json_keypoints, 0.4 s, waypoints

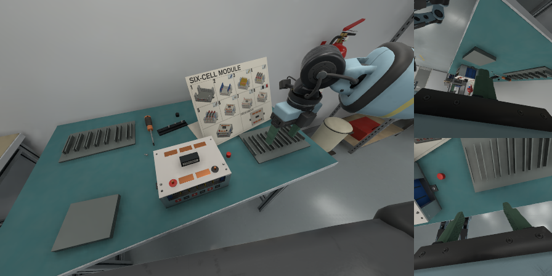R 450 -291 160, 0 0 -100, 21 -98 0, 80. L 240 511 139, 38 -65 -66, 86 51 0, 0. Base. Head -9 47. Camera 185 -12 478, 67 -10 -73, -15 -99 0
{"right": {"points": [449.8, -290.9, 280.1, 439.2, -242.3, 160.0, 460.0, -340.1, 160.2]}, "left": {"points": [194.6, 588.2, 219.0, 248.4, 515.7, 139.4, 231.1, 505.6, 139.4]}, "base": [0.0, 0.0, 0.000], "head": [-0.151, 0.821]}

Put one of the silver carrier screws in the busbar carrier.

{"right": {"points": [449.8, -291.3, 280.0, 439.2, -242.6, 159.9, 460.1, -340.4, 160.1]}, "left": {"points": [263.7, 510.4, 222.6, 310.4, 448.5, 130.5, 291.9, 441.3, 128.1]}, "base": [0.1, 0.0, 0.000]}
